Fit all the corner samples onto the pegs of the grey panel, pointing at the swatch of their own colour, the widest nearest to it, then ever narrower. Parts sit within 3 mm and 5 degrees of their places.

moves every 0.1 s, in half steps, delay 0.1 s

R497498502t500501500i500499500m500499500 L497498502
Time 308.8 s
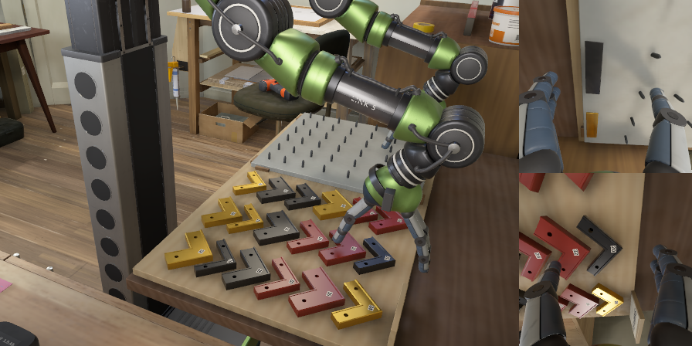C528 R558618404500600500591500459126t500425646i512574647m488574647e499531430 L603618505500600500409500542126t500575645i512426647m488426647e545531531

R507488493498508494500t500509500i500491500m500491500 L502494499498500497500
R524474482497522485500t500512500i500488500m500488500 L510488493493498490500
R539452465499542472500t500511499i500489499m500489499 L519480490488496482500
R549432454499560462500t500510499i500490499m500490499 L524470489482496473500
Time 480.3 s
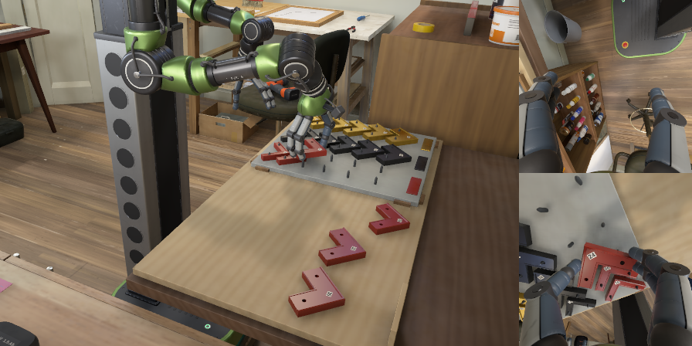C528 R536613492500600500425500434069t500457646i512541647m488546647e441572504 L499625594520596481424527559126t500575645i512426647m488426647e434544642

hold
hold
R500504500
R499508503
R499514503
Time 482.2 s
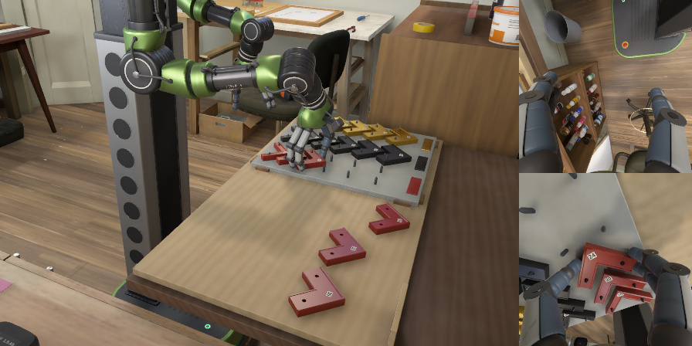C528 R536620492500600500425500434069t500457645i512541647m488546646e440572504 L499625594520596481424527559126t500575645i512426647m488426647e434544642

R498488501t500497500i500503500m500503500
R500480500t500496500i500505500m500504500
R504472495t500492500i500510500m500507500
R519464471m500504500
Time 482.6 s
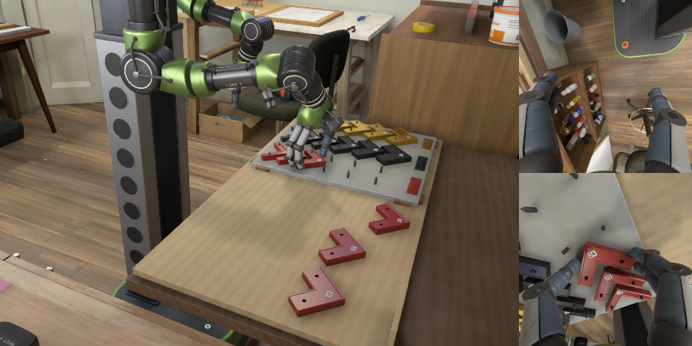C528 R536619493500600500425500434075t500454646i512543647m488549647e440572504 L499625594520596481424527559126t500575645i512426647m488426647e434544642

R534462439m500501500
R552468408m500499500
R564480389500502500500
R572490379
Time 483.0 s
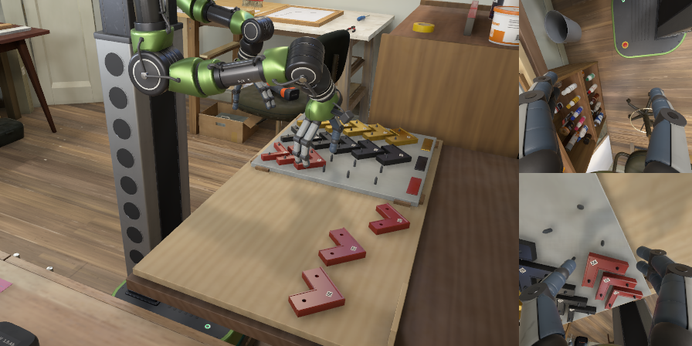C528 R541613485500600500425500434088t500448646i512551647m488553647e448572501 L499624594520596481424527559126t500575645i512426647m488426647e434544642

R574494375
R574496375
R572496376497502499500
R571498375
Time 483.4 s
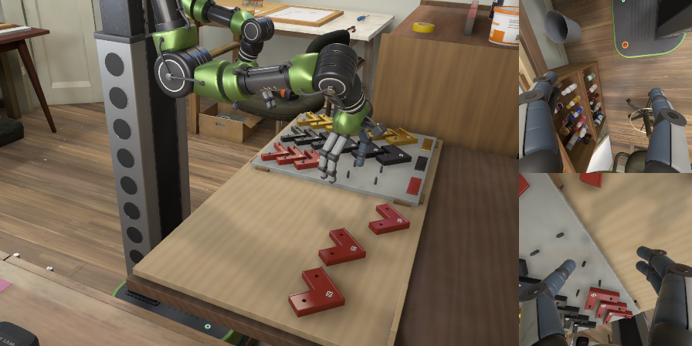C528 R553612464500600501425500434088t500447646i512552647m488552647e465569492 L500625594520596481424527559126t500575645i512426647m488426647e434544642

R568502377
R563508387499502498500
R555514405
R536522434
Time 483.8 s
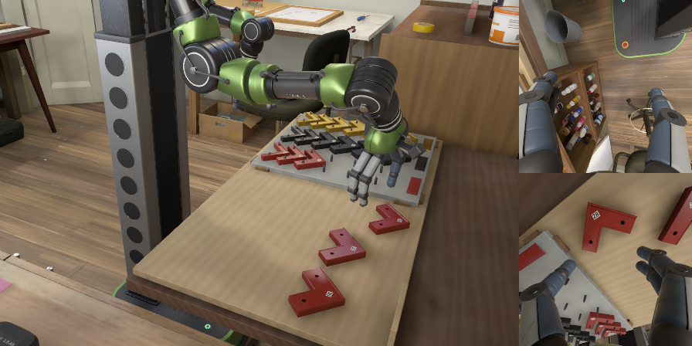C528 R565612443500600500424500435088t500447646i512552647m488552647e480561479 L500625594520596481424527559126t500575645i512426647m488426647e434544642

R520526461
R506522484
hold
hold
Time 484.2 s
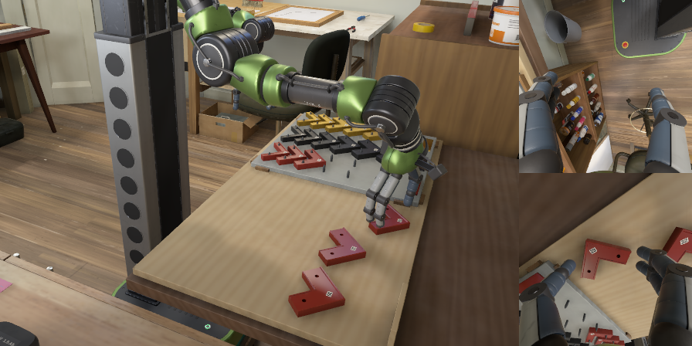C528 R570617434500600500424500435088t500447646i512552647m488552647e487556472 L500625594520596481424527559126t500575645i512426647m488426647e434544642

hold
hold
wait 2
R497498502
hold
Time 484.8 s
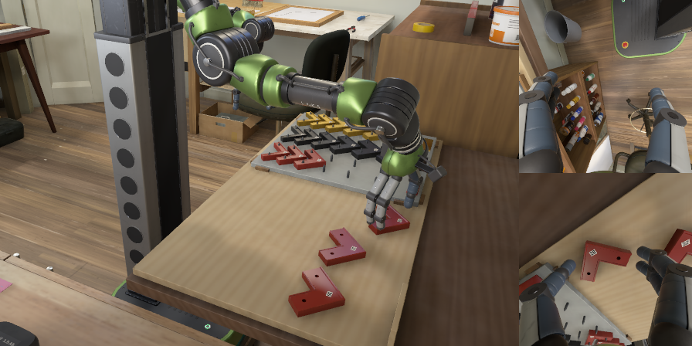C528 R571617433500600500424500436088t500447646i512552647m488552647e487556472 L500625594520596481424527559126t500575645i512426647m488426647e434544642

hold
hold
R498504501
R497512502500502500500
R498520504
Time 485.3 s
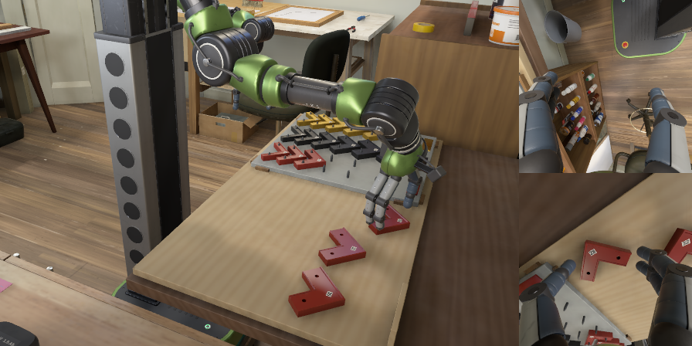C528 R570618434500600500424500436088t500447646i512552647m488552647e486556472 L499625594520596481424527559126t500575645i512426647m488426647e434544642

R499526503
R499522503
R500518500
R498510501
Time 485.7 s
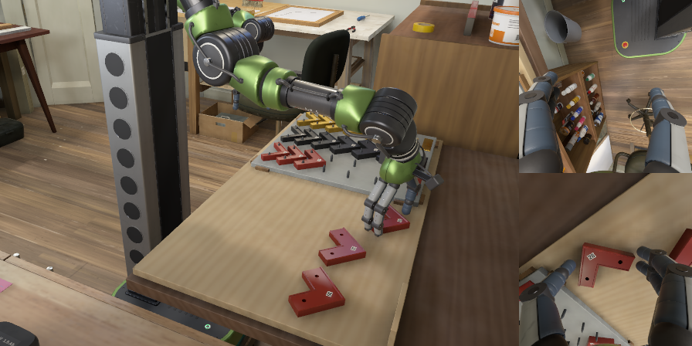C528 R570622434500600500423500436088t500447646i512552647m488552647e487556472 L500625594520596481424527559126t500575645i512426647m488426647e434544642

hold
hold
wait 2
R498500501t500508500i500492500m500492500
Rt500502500i500499500m500499500
